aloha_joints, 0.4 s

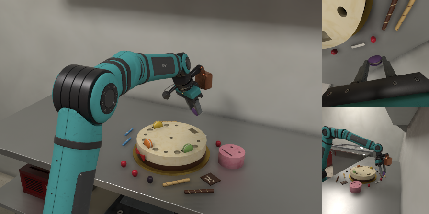R joints 1 18 87 -17 54 40, 915 -70 895, 37 -25 -90, 55 83 0, 37. Camera -293 -430 1489, 83 35 -43, 39 -92 1
[0.020, 0.312, 1.510, -0.300, 0.941, 0.694, 0.34]

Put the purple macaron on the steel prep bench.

[-0.047, 0.357, 1.586, -0.760, 0.638, 1.103, 0.28]
